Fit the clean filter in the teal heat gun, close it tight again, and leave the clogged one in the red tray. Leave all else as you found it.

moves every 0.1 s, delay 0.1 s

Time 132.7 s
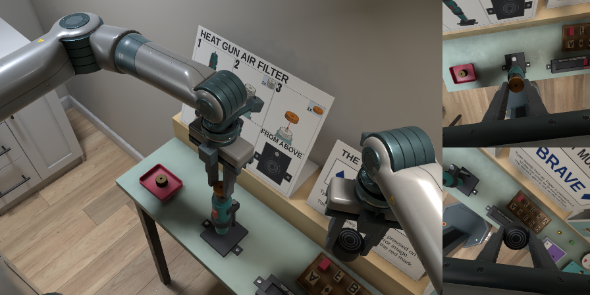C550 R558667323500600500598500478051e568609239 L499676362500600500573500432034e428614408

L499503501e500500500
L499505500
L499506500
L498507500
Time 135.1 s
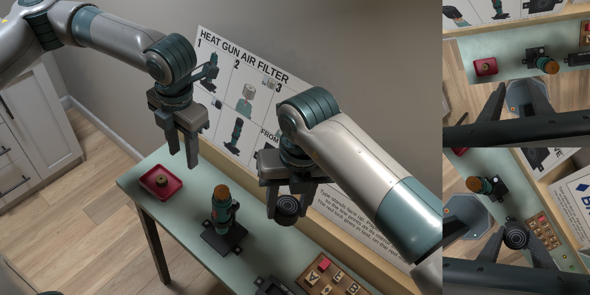C550 R527667344500600500599500511051e567605270 L474668380501600500573499432048e401609423

R439499541501482500500e484494569 L438490541
R440500541501482500500 L437489541
R444504537501482500500 L441488538
R452510531500483500500 L450489532
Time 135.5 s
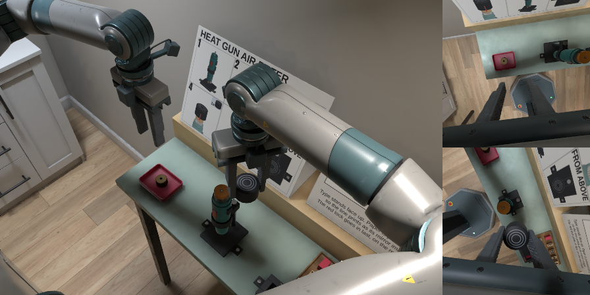C550 R508668357501600500595500531051e562604292 L454665393501600500573499432048e378609429

R466518521500485500500 L465493523
R481525510500487501500 L480496512
R492523502501491501500
R498515499
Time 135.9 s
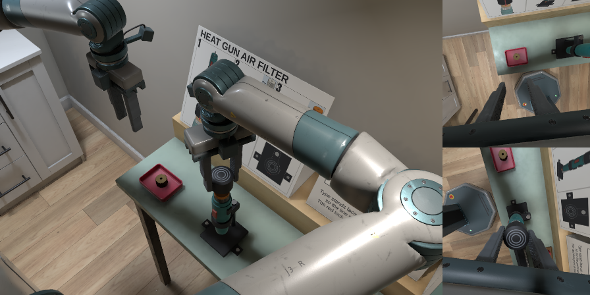C550 R499674363500600499589500545051e558608302 L445663399501600499573499432048e367609430

hold
hold
hold
hold
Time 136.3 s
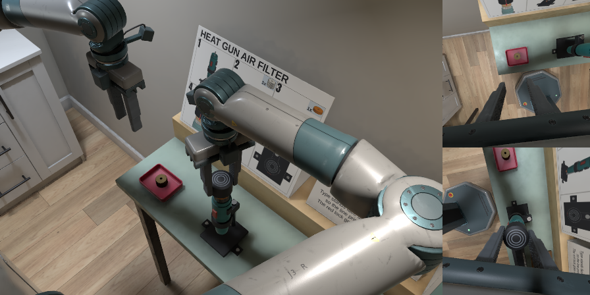C550 R499676363500600500589500546051e558609302 L445663399500600500573500432048e367609430

hold
hold
R500499498 L501499499
R501500498 L501499498
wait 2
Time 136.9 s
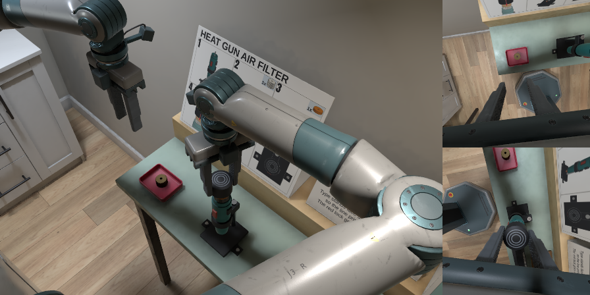C550 R499676363500600500589500546051e558609301 L445663399500600500573500432048e367609430

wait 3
R500500499
R501502499
R501504499
R500506500
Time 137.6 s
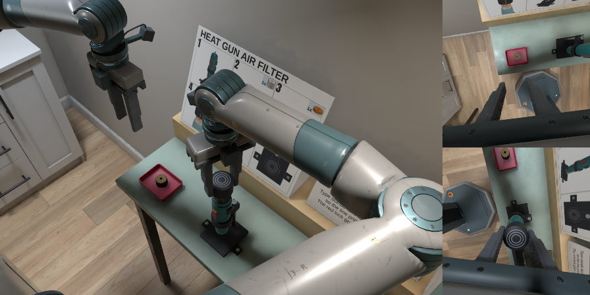C550 R500677362500600500589500546051e559610301 L445663399500600500573500432048e368609430

R500506500
R499507500
R500507499
R500507499
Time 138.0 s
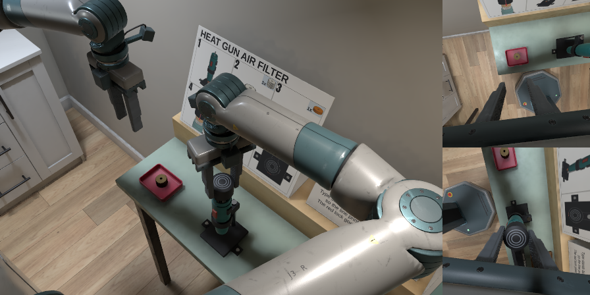C550 R500679363500600500589500546051e559611301 L445663399500600500573500432048e368609430

R500507499
R500507499
R499507499
R499507500
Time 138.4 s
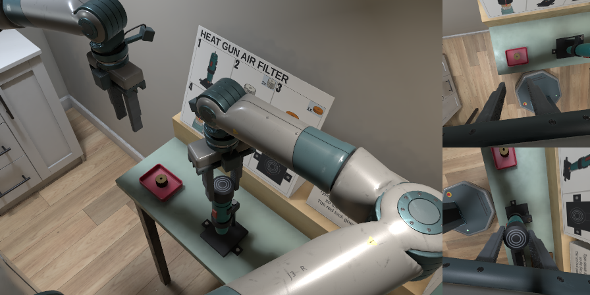C550 R500682363500600500589500546051e559613301 L445663399500600500573500432048e368609430

R499506500
R500504501
R499503500
R498503500
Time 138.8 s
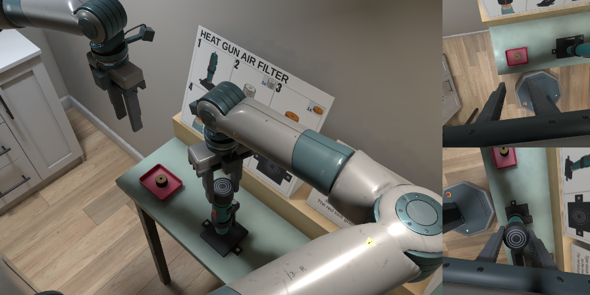C550 R500683363500600500589500546051e559614301 L445663399500600500573500432048e368609430

R498503499e498498503 L500500500
R498503498e500499500
R499503497
R500503497
